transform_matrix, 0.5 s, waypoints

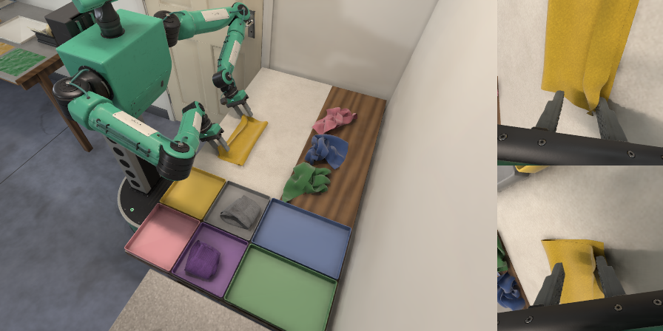R 434 27 40, 57 0 -82, -82 -1 -57, 44. L 434 272 39, 57 -1 -82, -82 0 -57, 44. Base. Camera 894 -695 1013, -26 56 -79, 91 42 0
right matrix: 0.007 -0.819 0.574 0.434 -1.000 -0.005 0.004 0.027 -0.001 -0.574 -0.819 0.040; gripper: 0.044
left matrix: -0.005 -0.823 0.568 0.434 -1.000 0.002 -0.006 0.272 0.004 -0.568 -0.823 0.039; gripper: 0.044
base: 0.000 0.000 0.000

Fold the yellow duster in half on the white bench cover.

right matrix: 0.001 -0.977 0.215 0.418 -1.000 0.001 0.010 0.027 -0.010 -0.215 -0.976 0.098
left matrix: -0.001 -0.977 0.212 0.419 -1.000 0.002 0.004 0.272 -0.005 -0.212 -0.977 0.096
